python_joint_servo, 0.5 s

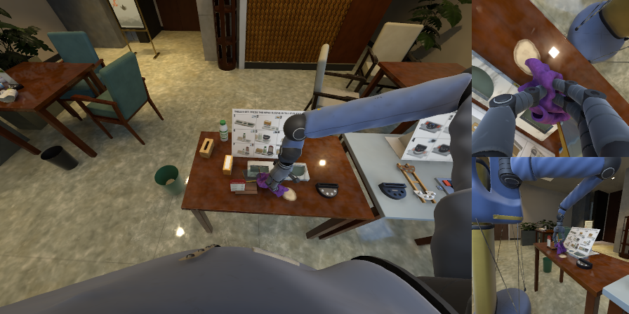R joints 92 39 -118 131 -68 -15 49, 508 -172 867, -1 0 -100, -64 77 1, 7, tips 0 -17 176, 15 12 177, -15 14 178. Torso joints 780. Base. Camera 130 0 1587, 59 5 -80, 8 -100 0
arm.servo_j([1.613, 0.686, -2.061, 2.288, -1.189, -0.266, 0.849])
arm.gripper.move(0.007)
arm.move_thumb(0.000, -0.017, 0.176)
arm.move_index(0.015, 0.012, 0.177)
arm.move_middle(-0.015, 0.014, 0.178)
torso.move(0.780)
base.move(0.000, 0.000, 0.000)

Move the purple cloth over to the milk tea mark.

arm.servo_j([1.585, 0.709, -2.071, 2.242, -1.168, -0.282, 0.779])
arm.gripper.move(0.000)
arm.move_thumb(0.000, 0.003, 0.166)
arm.move_index(0.015, -0.004, 0.170)
arm.move_middle(-0.015, -0.003, 0.170)
